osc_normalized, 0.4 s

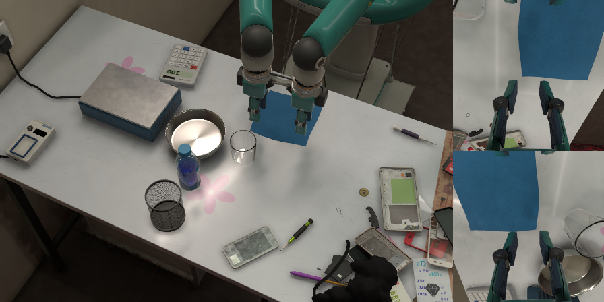R 625 -3 75, 0 0 -100, 99 10 0, 34. L 614 113 76, 0 0 -100, -99 -10 0, 34. Camera 1524 437 1302, -50 -30 -81, -46 89 -5

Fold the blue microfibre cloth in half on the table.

[-0.013, -0.011, -0.100, 0.000, 0.000, 0.000, 0.36, -0.014, -0.006, -0.102, 0.000, 0.000, 0.000, 0.38]
